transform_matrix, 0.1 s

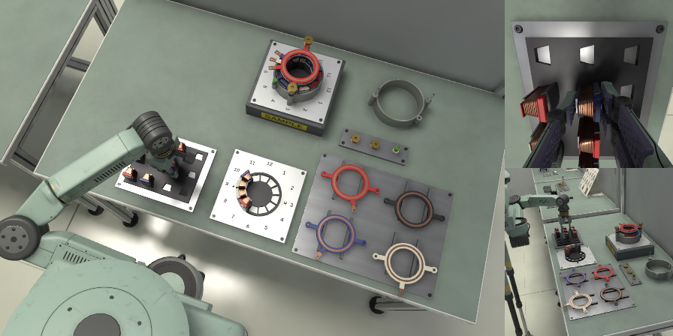R 533 158 53, 0 0 -100, -100 0 0, 29. Base. Camera 243 -183 1193, 30 10 -95, 32 -95 0
matrix: -0.001 -1.000 0.001 0.533 -1.000 0.001 0.000 0.158 0.000 -0.001 -1.000 0.053; gripper: 0.029
base: 0.000 0.000 0.000

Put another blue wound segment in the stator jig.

matrix: -0.002 -1.000 0.002 0.533 -1.000 0.002 0.001 0.158 -0.001 -0.002 -1.000 0.064; gripper: 0.020
